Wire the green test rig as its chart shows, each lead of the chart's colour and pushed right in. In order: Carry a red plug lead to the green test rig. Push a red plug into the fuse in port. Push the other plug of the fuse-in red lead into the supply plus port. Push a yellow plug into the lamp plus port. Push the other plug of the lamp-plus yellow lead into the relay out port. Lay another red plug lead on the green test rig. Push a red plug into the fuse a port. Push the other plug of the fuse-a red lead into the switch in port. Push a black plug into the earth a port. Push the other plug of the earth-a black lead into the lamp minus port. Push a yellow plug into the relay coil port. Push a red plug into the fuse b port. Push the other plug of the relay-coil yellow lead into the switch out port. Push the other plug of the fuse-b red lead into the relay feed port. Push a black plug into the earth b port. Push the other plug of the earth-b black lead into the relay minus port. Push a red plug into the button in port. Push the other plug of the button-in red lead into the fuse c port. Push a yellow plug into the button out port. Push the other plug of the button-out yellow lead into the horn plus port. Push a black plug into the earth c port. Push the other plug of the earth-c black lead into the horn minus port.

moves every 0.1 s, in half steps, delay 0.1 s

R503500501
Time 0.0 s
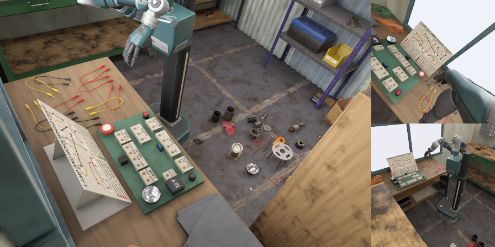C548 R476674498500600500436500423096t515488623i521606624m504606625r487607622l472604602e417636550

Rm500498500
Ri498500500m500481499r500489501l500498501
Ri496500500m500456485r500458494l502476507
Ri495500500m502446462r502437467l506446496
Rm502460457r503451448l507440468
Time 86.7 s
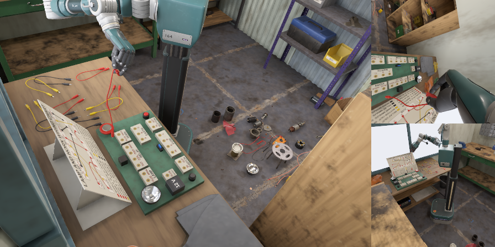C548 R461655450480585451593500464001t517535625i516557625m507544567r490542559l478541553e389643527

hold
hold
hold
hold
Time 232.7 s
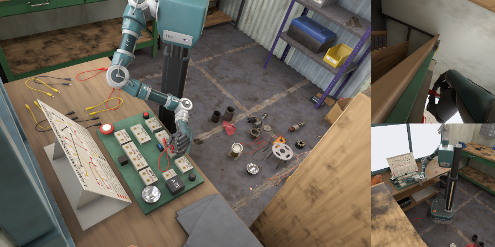C548 R516736425436527428573492432000t519535606i519556607m506545562r490543556l478542551e452694489

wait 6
R503494501
hold
hold
hold
hold
R503494501t501515493
hold
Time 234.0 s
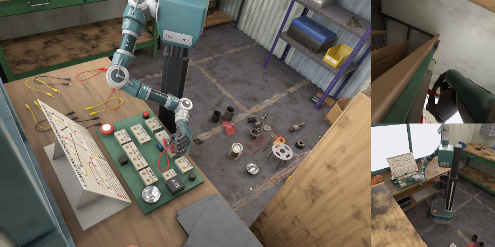C548 R516735425436527428573492432000t520535606i519556607m506545562r490543556l478542551e452694489

R503494501
R503494501
hold
hold
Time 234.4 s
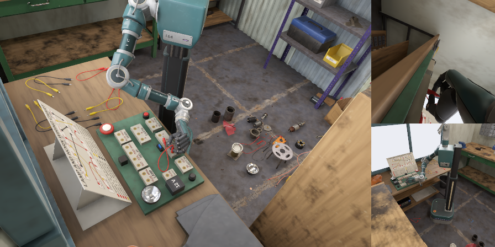C548 R516735425436527428573492432000t520535606i519555607m506545562r490543556l478542551e452694489

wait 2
Rt500508496i501493496
R503498503t500501500i500499500
Rt500499500i500501500
R501500502t500499500i500501500
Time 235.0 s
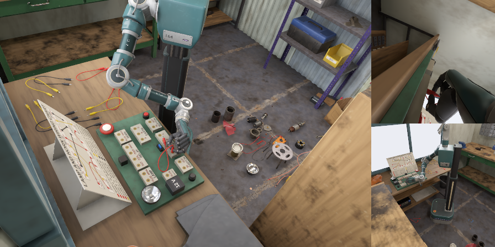C548 R516735425436527428573492432002t520534607i519556607m506545562r490543556l478542551e453694489

Rt500498500i500502499
Rt500497500i500502499
Rt498494499i499508500m500499504r500499504l500499503
Rt498496500m500498507r500499503
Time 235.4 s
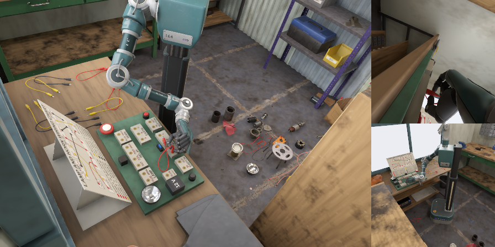C548 R516734425436527428573491432006t520531607i519558607m506545562r490543556l478542551e452694489

R501502504t498499500i499504501m500499508r500498506l501498506
R499504504t499501500m500500506r500499504l500499504
Rm500500505r500500504l500500503
R501502502m500500502r500500503l500500502
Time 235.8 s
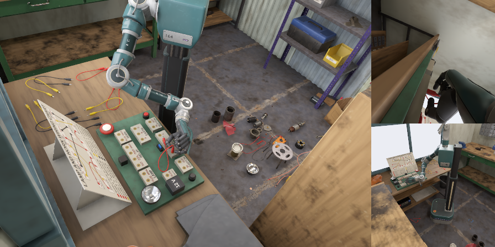C548 R516735425436527428573492432011t518528607i517565608m506543571r490541562l478540556e452694489

Rm500500502
Rr500500502
R505496502r500500502l500500501e502494495
R511490509r500499501
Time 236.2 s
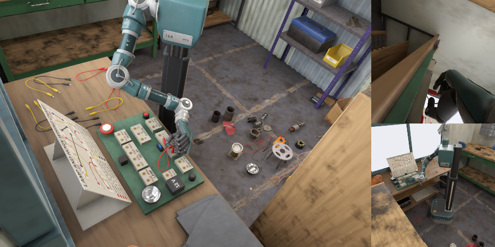C548 R516735425436527428573492432011t518528607i517565608m506543574r490541565l478540558e452694489

R518482515l501499501
R518476521504496499500
R515468525509492497500
R507464521519486494500
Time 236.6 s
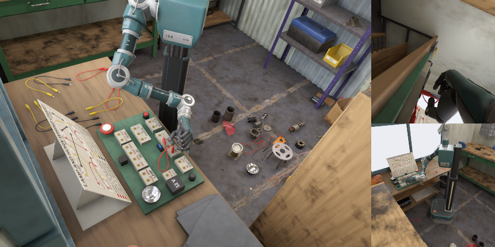C548 R519731429438529427574492433010t518528607i517565608m506543574r490540566l479539559e453694488

R500462519525480492500
R493462515528476488500e435456490
R491464516528476488500
R489466517528478488500
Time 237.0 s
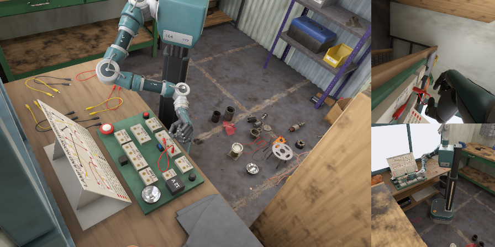C548 R519724432453548426584498446010t518528607i517565608m506543574r490540566l479539559e440685486

R489472517528478488500
R488480515528476488500
R487490513528476490500
R486498513529478492500e449450507
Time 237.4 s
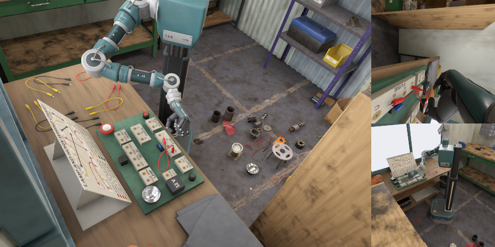C548 R517720435467563430591501458010t518528607i517565608m506543574r490540566l479539559e431679487

R486504515531478492500
R484510514531478492500
R482516515531478492500
R484520514530478494500
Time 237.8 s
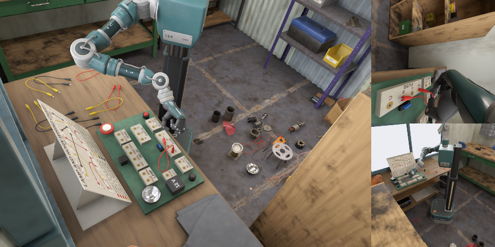C548 R514722438482578441596502473011t518528607i517565608m506543574r490540566l479539559e421669489

R486522513530476494500
R489524512532476493500
R489526510532478493500
R489526506530480494500
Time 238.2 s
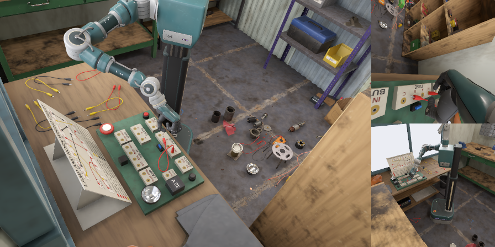C548 R511728442495591459600502493011t518528607i517565608m506543574r490540566l479539559e417656488

R489526499527480497500e519446475
R490528495525482500500e521480480
R491532492525482500500
R496528495521484499500
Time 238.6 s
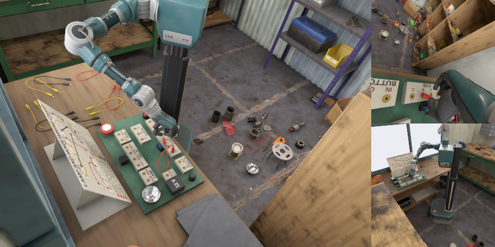C548 R509734441500596474600501504011t518528607i517565608m506543574r490540566l479539559e420649484

R499522498515488499500
R503512501
R503504501503498501500
hold
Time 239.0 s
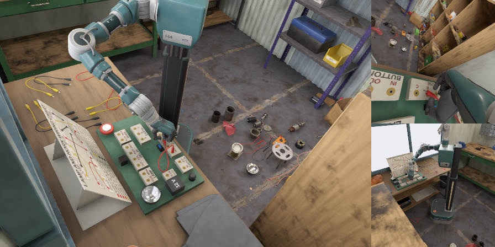C548 R508738441502598482599500511011t518528607i517565608m506543574r490540566l479539559e422656484

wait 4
R503498503
hold
hold
hold
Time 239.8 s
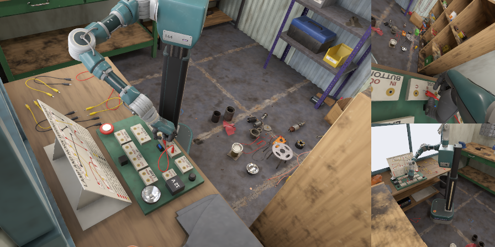C548 R508737441502598482599500511011t518528607i517565608m506543574r490540566l479539559e422655484

R503502501
R504506501
R504508501
R503510503
R503510503
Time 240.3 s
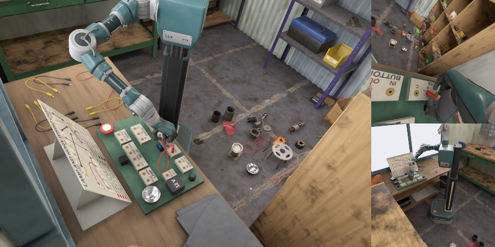C548 R509739441502598482599500511011t518528607i517565608m506543574r490540566l479539559e422656484

R503510503
hold
R501502502
hold
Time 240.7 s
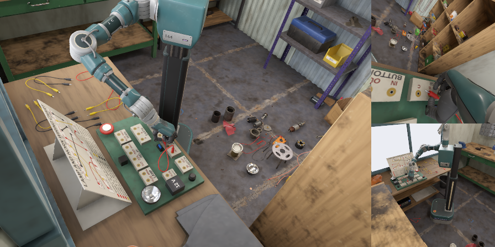C548 R509741441502598482599500511011t518528607i517565608m506543574r490540566l479539559e423658484

R503502501
R503502501
R503502501
R502502499
R502504499
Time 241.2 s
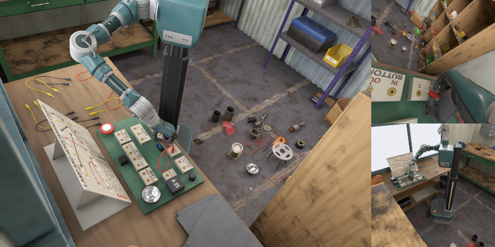C548 R509741441502598482599500511011t518528607i517565608m506543574r490540566l479539559e423658484

hold
R503502501
Re502500499
R503502501
Ri500501500
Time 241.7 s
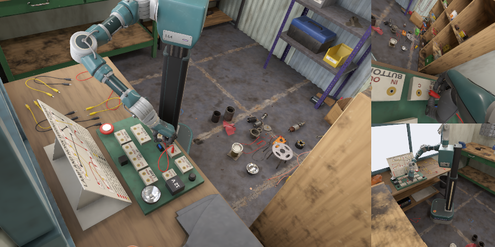C548 R509742440502598482599500511010t518528607i518564608m506543574r490540566l479539559e423658484

hold
R501500502
hold
Rt499500500
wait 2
Ri499500501
Rt500505500i500496501
hold
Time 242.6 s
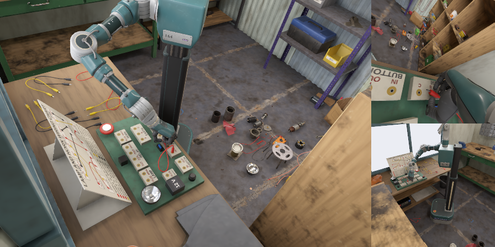C548 R509742440502598482599500511010t517529607i518565607m506543574r490540566l479539559e423658484

R501500502i501495500
Ri501495500
Rt500501500i500495500
Rt500502500i500495500
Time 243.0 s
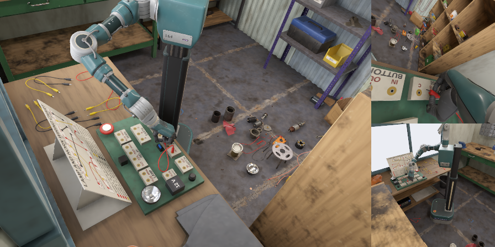C548 R509742441502598483599500511003t517534607i518560608m506543574r490540566l479539559e423658484

Rt500499499i500500499
Rt501501498i501498498m500500499r500500499l500501499
Rt501504497i501496497m500500497r500500497l500500498
Rt501505497i501495498l501500497
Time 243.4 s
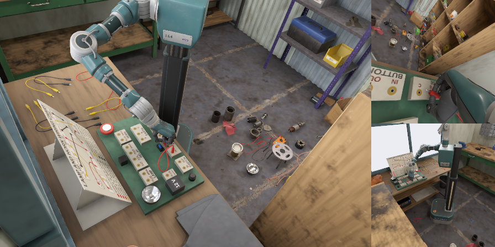C548 R508742440502598483599500511002t518533606i519557607m506543574r490540565l479539559e423658484

Rt500505498i500495498m500500497r500500497l501500497
Rm500500497r500500497
Rt500505499i501494498m500500497r500500497l500500498
Rm500500497r500500497l500500498
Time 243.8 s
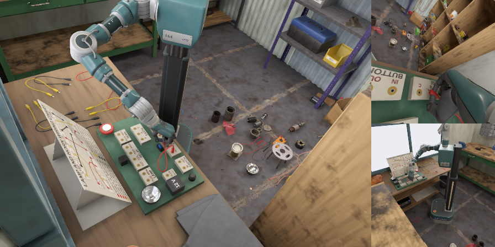C548 R509742441502598482599500511000t518535605i519557607m506544570r490540562l480539556e423658484

R504498505502502499500m500500497r500500497l500500498
R503498509504504499500
R501498515506506500500m500500497r500501498l500501498
R498496518509508501500
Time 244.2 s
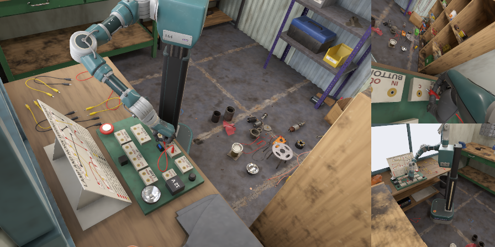C548 R509741441502599484600499510000t518535606i519557608m506544566r490540559l479539553e423658484

R498496520509508501500
R501498523511510501500m500501498r499501499l500501499
R501500523511510501500
R499500522511510501500
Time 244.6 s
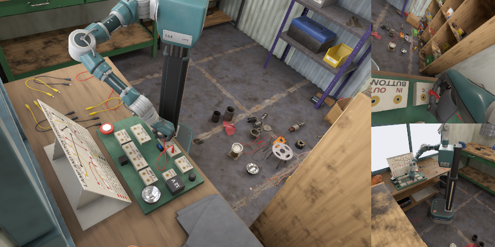C548 R508741445501600490600499504000t517535606i519557608m507544564r490541557l479541552e421657484

R499500522511510501500i501494496r500502499l500501500
R498500520509510501500
R499500515507508502500
R500502513506504500500
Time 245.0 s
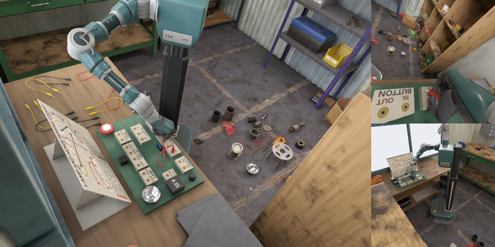C548 R508741449500600497600499496001t517535606i519556608m507545563r490542556l478542551e420656485

hold
hold
hold
hold
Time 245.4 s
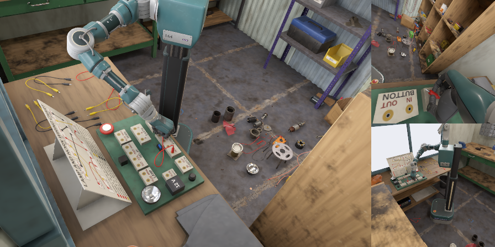C548 R507741451501600500600499495001t517535606i519556608m507545563r490543556l478542551e420656485

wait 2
Rt500504498i501495497
Rt500502499i500498499
Rt500499500i500501500
Ri500501500
Rt500498500i500502500
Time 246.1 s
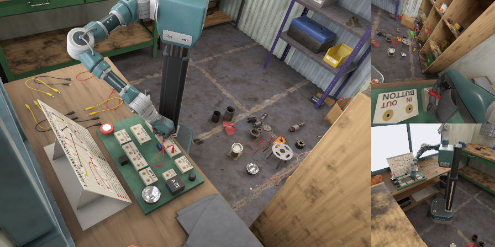C548 R507741451501600500600499495002t517534606i518557608m507545563r490543556l478542551e420656485

Rt500497501i500502500
Rt500495501i499506500m500500501r500500501l500500501
Rt500497500m500499506r500500503l501498503
Rm500498507r500499503l501497504
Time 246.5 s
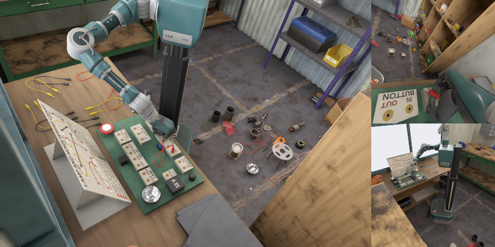C548 R507741451501600500600499495007t517531607i518561608m507545563r490543556l478542551e420656485

Rm500499507r500498506l500499504
Rm500500506r500499504l500500503
R503498501504502501500r500500504l500500503
R502498499511502501500r500500502
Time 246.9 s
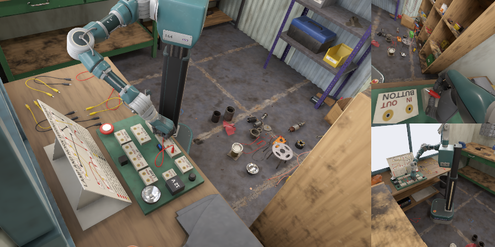C548 R507741451501600500600499495009t517529606i518564608m507543572r490541562l478540556e420656485

R501498497519500500500r500500502l500500502
R501500496525500500500
R501500496529500499500r500499501e522520490
R501500496531500498500r500499501l501499501
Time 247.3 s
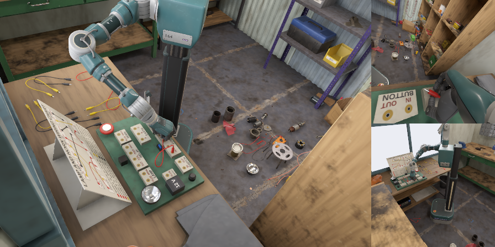C548 R507741451501599512600500494009t517529606i517564608m507543574r490541565l478540559e422659485

R500498494531500498500
R501500496532500500500r500500501
R501500496532500500500
R501500496529500499500
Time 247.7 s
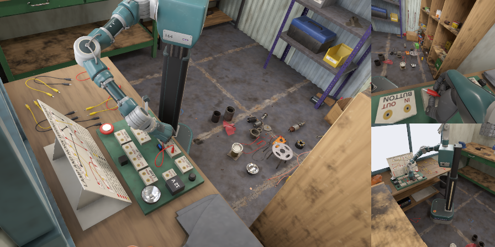C548 R507741450502594534600500494009t517529606i517564608m507543574r490540566l479539560e427663483

R501500497523500499500
R502498499517500501500
R503498501511500501500
hold
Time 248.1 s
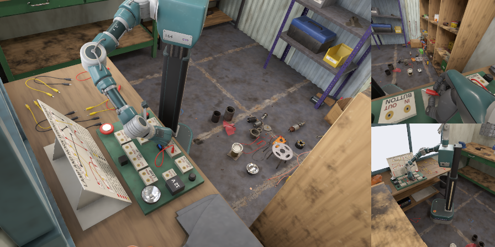C548 R507741450503587550600500494009t517529606i517564608m507543574r490540566l479539560e433667481

hold
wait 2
R503500501
R505502502500496500500
R508502504502492499500
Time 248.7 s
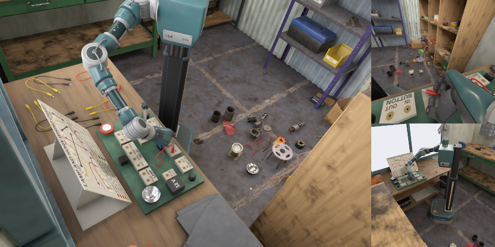C548 R507741450503586552600500494009t517529606i517564608m507543574r490540566l479539560e433667480

R508504504502492499500
R505504502503494501500
hold
R501502502500500500500
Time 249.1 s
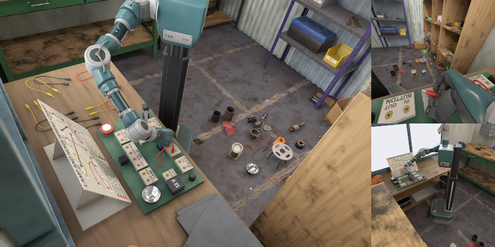C548 R507742450500585553600500499009t517529606i518564608m507543574r490540566l479539560e436668480

hold
R501504502
R501500502
hold
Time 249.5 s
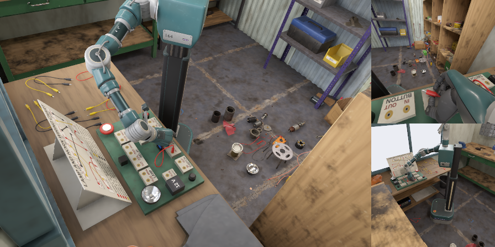C548 R507742450501585553600500499009t518529606i518564608m507543574r490540566l479539560e436668480

hold
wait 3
Rt500505500i501495500
hold
Ri500495500
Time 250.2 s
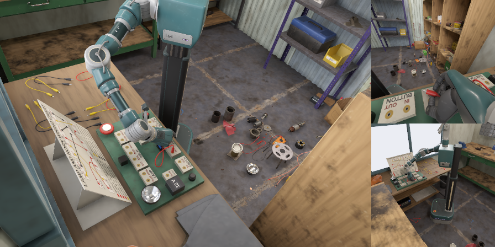C548 R507742450501585553600500499006t517532606i518562608m507543574r490540566l479539560e436668480

Ri500495500
R503500503t500501500i501495500
Rt500499500i500499500
R501502504t500501499i500498498r500500499l500500499
